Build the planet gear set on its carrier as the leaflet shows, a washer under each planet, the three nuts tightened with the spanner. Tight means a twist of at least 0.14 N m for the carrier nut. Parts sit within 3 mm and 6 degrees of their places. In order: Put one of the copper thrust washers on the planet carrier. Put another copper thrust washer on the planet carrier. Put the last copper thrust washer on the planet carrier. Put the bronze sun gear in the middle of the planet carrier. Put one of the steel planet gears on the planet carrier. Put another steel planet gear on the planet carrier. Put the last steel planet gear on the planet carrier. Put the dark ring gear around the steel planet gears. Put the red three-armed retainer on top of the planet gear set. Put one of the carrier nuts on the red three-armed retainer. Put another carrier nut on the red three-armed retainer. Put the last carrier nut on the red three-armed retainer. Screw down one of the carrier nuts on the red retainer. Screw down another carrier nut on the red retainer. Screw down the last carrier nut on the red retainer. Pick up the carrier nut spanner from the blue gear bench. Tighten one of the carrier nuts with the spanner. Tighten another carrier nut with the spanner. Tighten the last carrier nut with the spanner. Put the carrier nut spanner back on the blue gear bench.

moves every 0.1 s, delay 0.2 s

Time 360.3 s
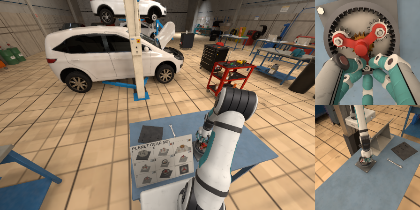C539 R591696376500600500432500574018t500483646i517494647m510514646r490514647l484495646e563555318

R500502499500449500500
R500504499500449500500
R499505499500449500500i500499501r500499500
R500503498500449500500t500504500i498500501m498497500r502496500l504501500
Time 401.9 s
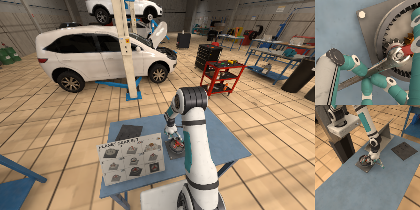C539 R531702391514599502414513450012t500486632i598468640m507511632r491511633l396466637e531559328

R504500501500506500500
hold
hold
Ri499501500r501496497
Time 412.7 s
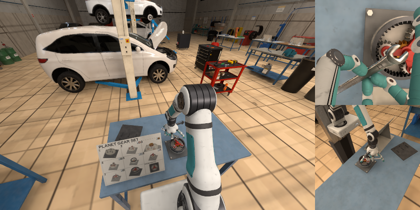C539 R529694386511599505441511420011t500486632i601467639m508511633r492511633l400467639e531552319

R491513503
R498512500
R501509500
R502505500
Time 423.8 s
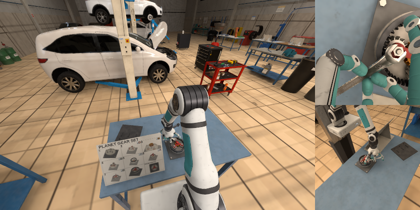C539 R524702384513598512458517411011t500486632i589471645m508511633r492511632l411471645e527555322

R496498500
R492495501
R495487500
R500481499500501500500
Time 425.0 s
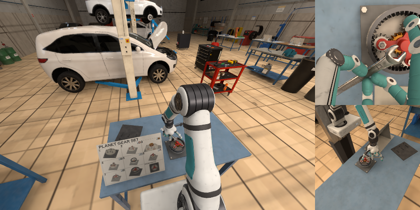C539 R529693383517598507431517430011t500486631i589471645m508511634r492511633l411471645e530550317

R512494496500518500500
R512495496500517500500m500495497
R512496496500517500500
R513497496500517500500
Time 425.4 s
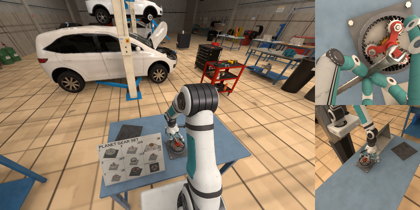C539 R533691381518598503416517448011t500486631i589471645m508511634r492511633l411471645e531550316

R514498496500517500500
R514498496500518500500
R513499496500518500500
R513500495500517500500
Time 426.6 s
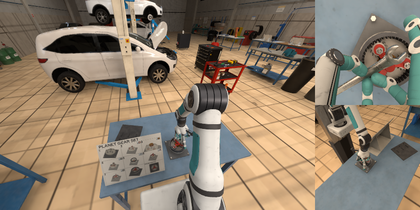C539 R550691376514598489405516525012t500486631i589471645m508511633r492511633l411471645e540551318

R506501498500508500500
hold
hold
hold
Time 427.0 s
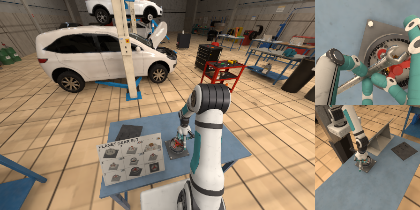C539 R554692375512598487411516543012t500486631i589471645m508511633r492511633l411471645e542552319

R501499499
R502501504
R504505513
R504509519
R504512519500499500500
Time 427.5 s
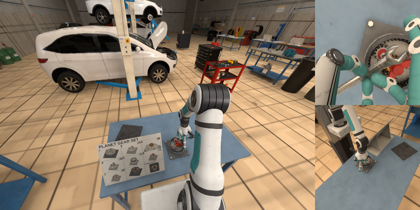C539 R554692376512598487411516543012t500486631i589471645m508511633r492511633l411471645e542552320

R503513513
R502513506
R501511501
R500507499501500500500
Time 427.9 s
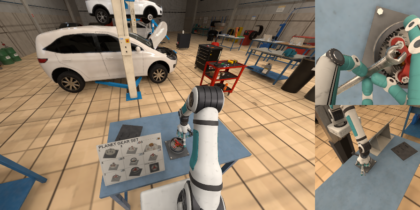C539 R556698384512598486411517542012t500486631i589471645m508511633r492511633l411471645e543558326

R500503499m499494497
R500501499
hold
hold
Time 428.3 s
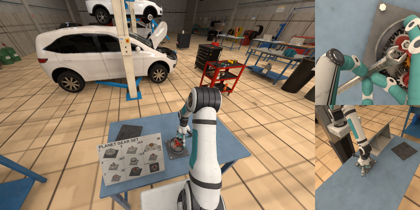C539 R556702384512598487411516542012t500486631i589471645m508511633r492511633l411471645e543560329

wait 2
R499499499500499500500
R498499498500498500500
R498498496
R499498495
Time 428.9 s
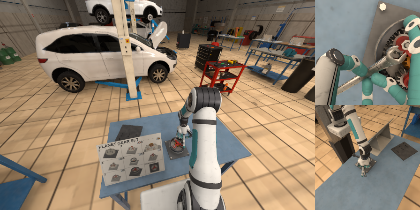C539 R555702384512598487410516541011t500486631i589471645m508511633r492511633l411471645e543560329

R500499493
R500500491
R499499490
R499499490
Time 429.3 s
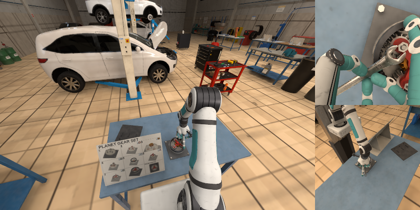C539 R555702383512598487410516540011t500486632i589471645m507511633r491511633l411471645e543559328

R499499492
Rt500506496m503493497
hold
hold
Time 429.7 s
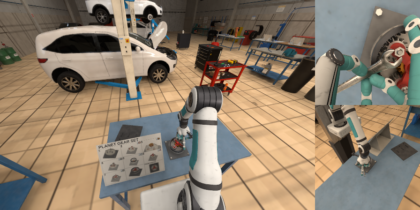C539 R555701381512598488410516540012t500486632i589471645m505512633r490511633l411471645e543558327

R501500498
R501499500
R501499500m504493497
R501499500
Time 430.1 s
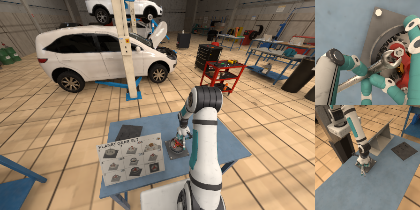C539 R555702381512598487410516541012t500486632i589471645m505512633r490511633l411471645e543559327

hold
hold
R502499498500503500500
R504499498500507500500
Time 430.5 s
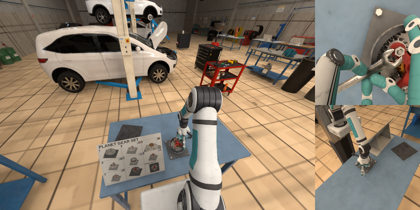C539 R555702381512598487410516541011t500486632i589471645m507511633r491511633l411471645e543559327

R505499497500509500500
R505499497500509500500
R505499497500509500500
R504500497501509500500
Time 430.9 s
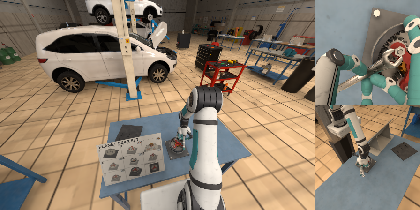C539 R556702381511598486414517548011t500486632i589471645m507511633r491510633l411471645e544559328

R504499496501509500500
R504499496500508500500
R504499496500506500500
R503500497500505500500
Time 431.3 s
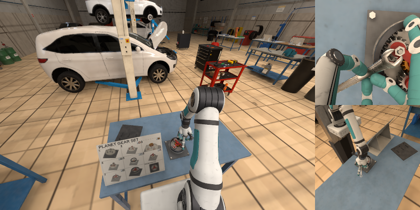C539 R558702380509598485422516560011t500486632i589471645m507511632r491511633l411471645e545559327

R501499497t500507494
hold
R501499499
hold
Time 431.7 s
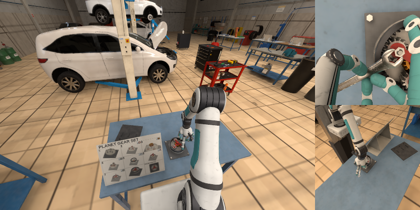C539 R559702379508598484427517566011t500486632i589471645m507511632r491510633l411471645e546559327

R500499499
R499499496500500500500
R498499494500501500500
R498499493500502500500
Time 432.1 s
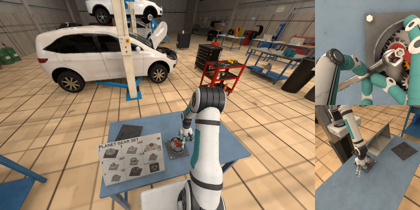C539 R559702379508598484427517566011t500486632i589471645m507511632r492510633l411471645e546559327

R499499493500503500500
R501499494500507500500
R504499495500512500500
R505499493500515500500
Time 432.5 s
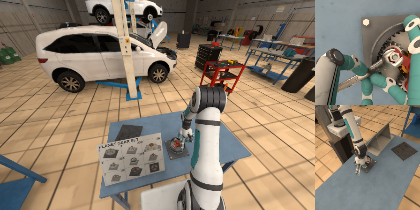C539 R558702376507598484430517569011t500486632i589471645m507511632r492510633l411471645e546558326

R505499493501515500500
R504499494500514500500
R503499494500514500500
R503500494500513500500
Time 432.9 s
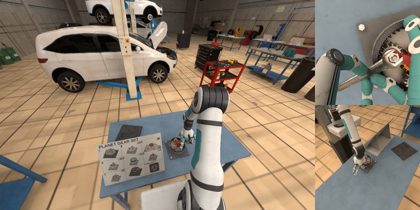C539 R559702374504598483444516581011t500486632i589471645m507511632r492511633l411471645e547558325

R502499494500512500500
R502499494500512500500
R502499494500511500500
R501499496500506500500
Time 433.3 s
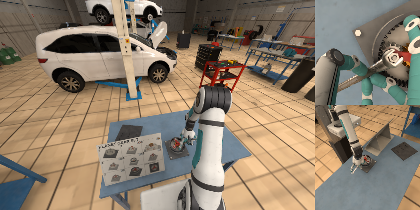C539 R560702373500598482462517591011t500486632i589471645m507511632r492511633l411471645e549557325

Rm503494499
R500499499501500500500
hold
hold
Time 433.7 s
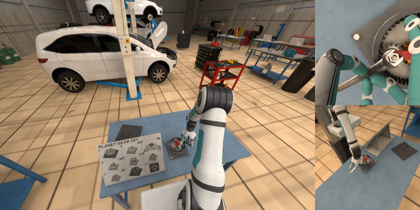C539 R561702371498598482472517594011t500486632i589471645m507511632r492511633l411471645e550557324

R500499497500505500500
R501499494500511500500
R501499493500514500500
R501499493500513500500
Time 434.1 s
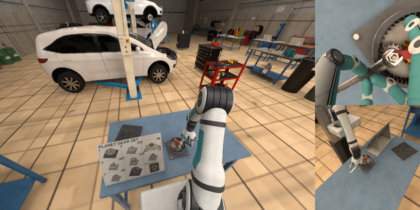C539 R561702371497598483477516596011t500486632i589471645m507511633r492511633l411471645e551556324

R500499495500508500500
R500499498
hold
hold
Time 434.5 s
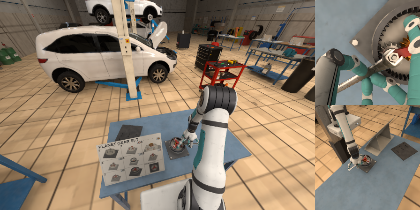C539 R561702369495598483492516598011t500486632i589471645m507511633r492511633l411471645e551556323

R500499496500506500500
R500499494500511500500
R500499495500508500500
R500499498500502500500
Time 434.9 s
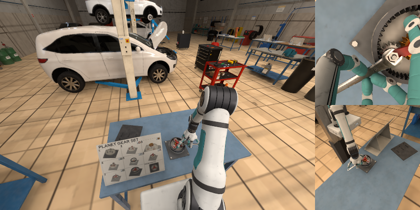C539 R562702368494598484498516599011t500486632i589471645m507511633r492511633l411471645e552556323

R499499501500494500500t500508493m502494498
R499499504500489500500
R499499503500492500500
hold
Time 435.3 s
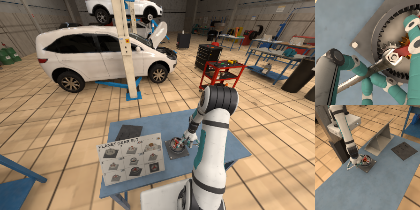C539 R561702369494598483497516599011t500486632i589471645m507511633r492511633l411471645e552556323

R500499499500499500500
hold
hold
R502499499
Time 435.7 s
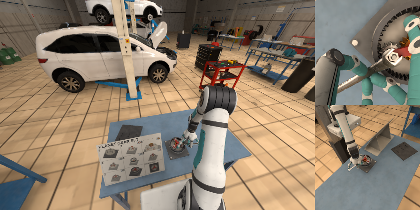C539 R562702369495598483492517598011t500486632i589471645m508511633r492511633l411471645e551556323

R505499500
R509499502
R511497502
R507490501
R501483500501501500500
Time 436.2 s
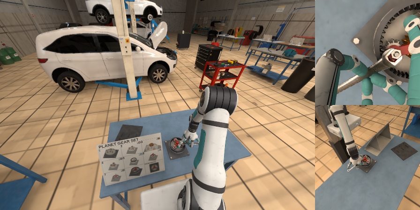C539 R564702370495598483492517598011t500486632i589471645m508511633r492511633l411471645e553556323

R495484497500506500500
R490489494500512500500
R486494493500515500500
R484496492500516500500
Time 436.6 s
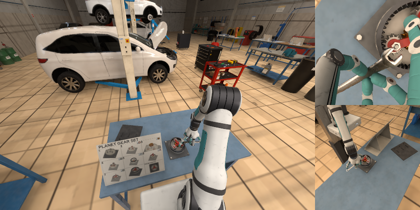C539 R564696370494598483496516599011t500486632i589471645m508511633r492511633l411471645e552554320

R484497491500517500500
R484497492500517500500
R484498492500516500500
R484498492500516500500
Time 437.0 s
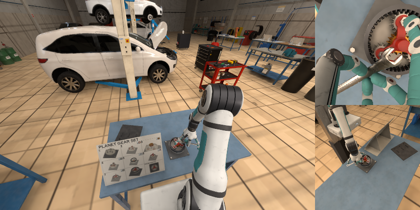C539 R558695367490598485520516597011t500486632i589471645m508511633r492511633l411471645e550551317

R483497491500517500500
R484498491500517500500
R485497491500517501500
R484497491500516501500
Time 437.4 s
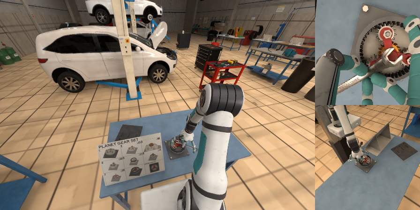C539 R550694364487598488544516589011t500486632i589471645m508511633r492511633l411471645e547548314

R483496492500516500500
R483496492500516500500
R485497492500515500500
R489497493501512500500
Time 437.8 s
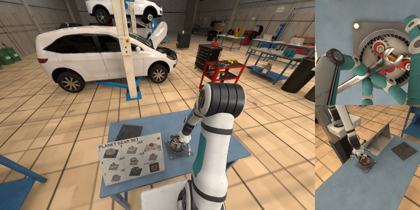C539 R543693361485598492565516575011t500486632i589471645m508511633r492511633l411471645e544546310

R494498496501506501500
R499499498500502501500
hold
hold
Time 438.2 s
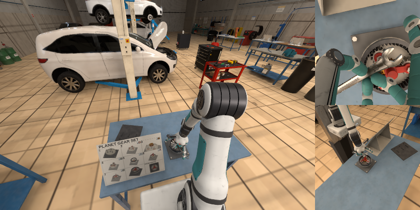C539 R538692358483598495576516562011t500486632i589471645m508511633r492511633l411471645e542544308

R510502493
R518506487
R518510486
R514513488
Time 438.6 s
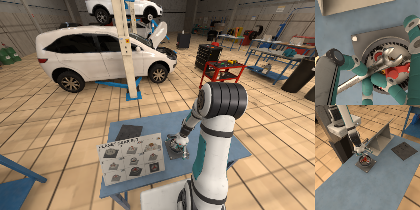C539 R539693357483598495577516562011t500486632i589471645m508511633r492511633l411471645e543544307

R508514492r499496498
R503513496
R501509499
R501505499
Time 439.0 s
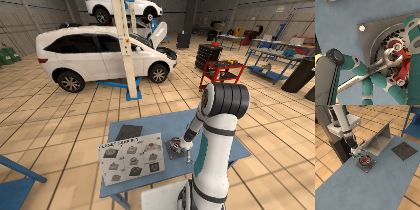C539 R545699353483598495577517562011t500486632i589471645m508511633r492511633l411471645e546546310

R501502499
hold
hold
hold
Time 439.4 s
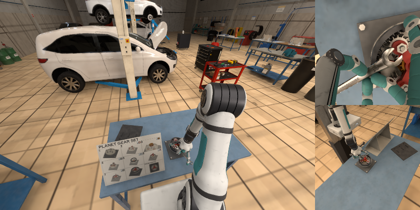C539 R545702353483598495577517562011t500486632i589471645m508511633r492511633l411471645e547548313

R500499500
R500499501500499500500
hold
R501499500500499500500
R500499499500501500500
R498499498500503500500
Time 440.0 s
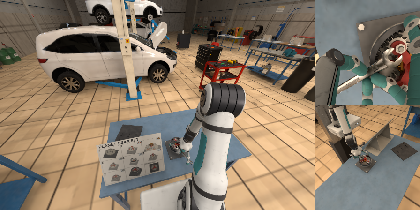C539 R545702353483598495576516563011t500486632i589471645m508511633r492511633l411471645e547548313

R497499497500505500500
R496499496500508500500
R496499496500510500500
R496499496500510500500
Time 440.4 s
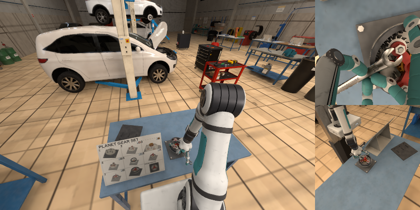C539 R544702353483598496580516558011t500486632i589471645m508511633r492511633l411471645e547548313

R497499498500508500500
R498499499500506500500
R498499499
hold
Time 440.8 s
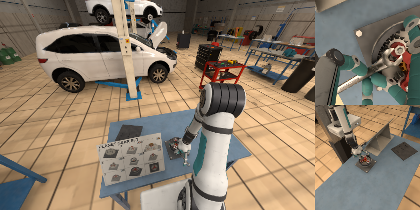C539 R543702352483598498586516548011t500486632i589471645m508511633r492511633l411471645e546547312

hold
hold
R499499501500501500500
R497499503
R496499504500501500500
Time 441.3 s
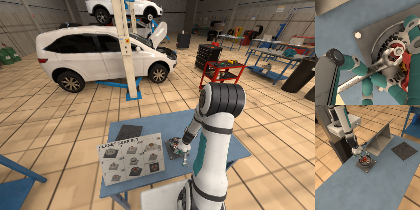C539 R542702352482598498588516545011t500486632i589471645m508511633r492511633l411471645e546547312

R496499503500502500500
R496499500501508500500
R495499497501514500500
R494498497500516500500
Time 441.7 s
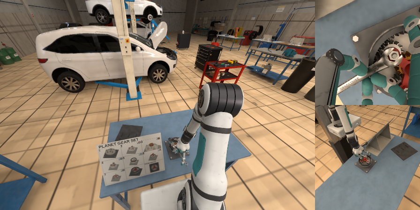C539 R540702353483598499589516542011t500486632i589471645m508511633r492511633l411471645e545547312

R493499497500516500500
R493499498500516500500
R494499498500515500500
R494499498500514500500
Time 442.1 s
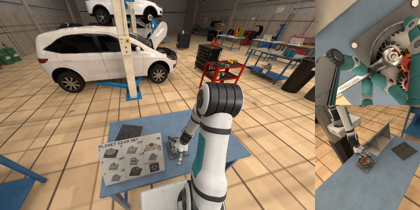C539 R537702353483599503596516523011t500486632i589471645m508511633r492511633l411471645e543546311

R494499499500514501500
R494499499500514501500
R494499499500514500500
R494499500500513500500
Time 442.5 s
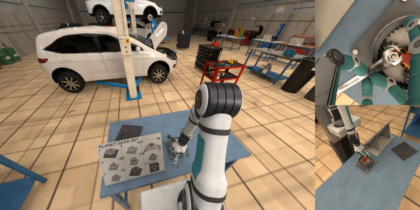C539 R535702352484598506599516501011t500486632i589471645m508511633r492511633l411471645e541545310

R495499500500513500500
R495500500500512500500
R495500500500511500500
R497499500500507500500
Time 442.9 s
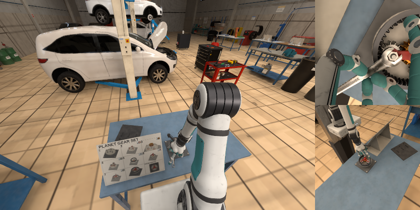C539 R532702352486598510597516480012t500486632i589471645m508511633r492511633l411471645e540545309

hold
hold
R502499500500494501500
R504499499500490500500
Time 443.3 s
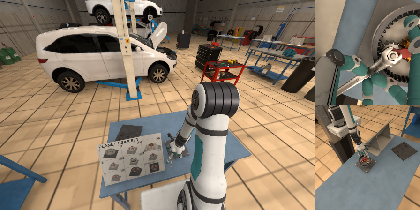C539 R531702352487599511594516470012t500486632i589471645m508511633r492511633l411471645e538545309

R503499498500492500500
R502499496
R501499495
R501499495
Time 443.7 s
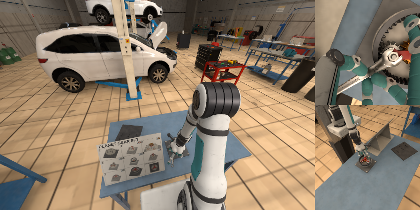C539 R532702352486599510596516479012t500486632i589471645m508511633r491511633l411471645e540545309

hold
hold
hold
R502499494500498500500
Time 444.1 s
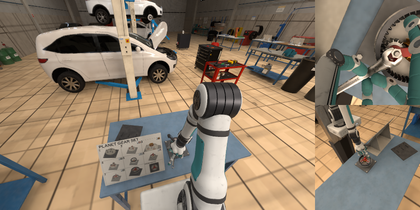C539 R532702351486598510597516480012t500486632i589471645m508511633r491511633l411471645e540544308

R504498490500495500500
R508497492500489500500
R511496496500484500500
R512497499500481500500
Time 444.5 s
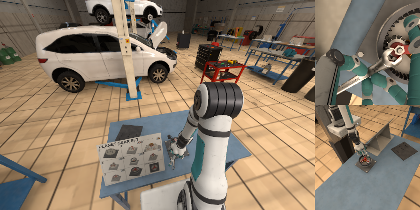C539 R533701349485599509597516483012t500486632i589471645m508511633r491511633l411471645e540544307

R512498500500481500500
R512499501500481500500
R511499502500481500500
R510500504500481500500
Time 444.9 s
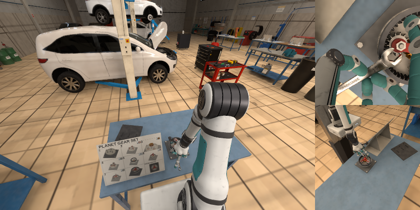C539 R538700348483598505598516509012t500486632i589471645m508511633r491511633l411471645e543544307

R510500505500481500500
R509500506500481500500
R508501506500481500500
R506502505500486500500
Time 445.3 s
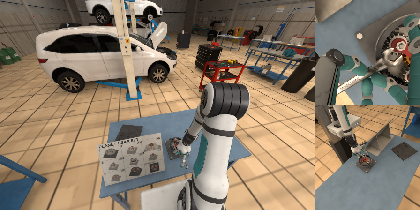C539 R543700350482598499590516541012t500486632i589471645m508511633r491511633l411471645e546546310

R504503503500492500500
hold
hold
hold
